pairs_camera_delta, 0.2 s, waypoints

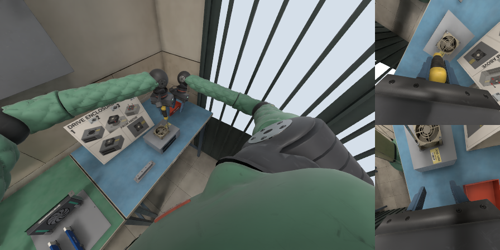R -72 -117 885, -25 84 48, -81 -45 37, 60. L -129 -70 716, 0 64 77, -98 -17 14, 29. Base. Head -38 50. Camera 772, 0 -64 -77

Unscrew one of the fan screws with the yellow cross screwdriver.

R: position x=+0 y=+0 z=+0 | L: position x=+0 y=+2 z=+2 rotation rx=+0.0 ry=-0.1 rz=-0.1 grip=-29 | base forward=+0 left=+0 turn_left=+0.0
